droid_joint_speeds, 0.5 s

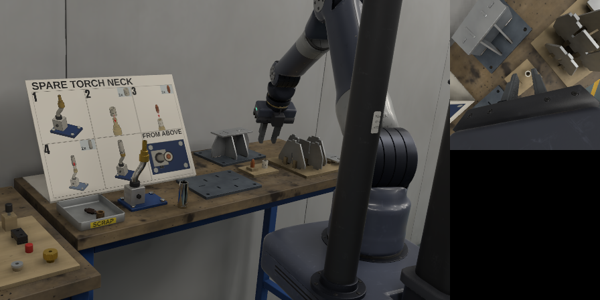R joints 11 46 75 0 35 1, 649 -115 101, 38 -7 -92, -20 -98 0, 29. Torso joints 542. Base. Camera -654 675 513, 86 -43 -29, -43 -90 8

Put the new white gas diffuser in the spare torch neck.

[0.01, 0.23, 0.03, 0.00, -0.26, -0.01, 0.74, 0.000, 0.000, 0.000, 0.000]
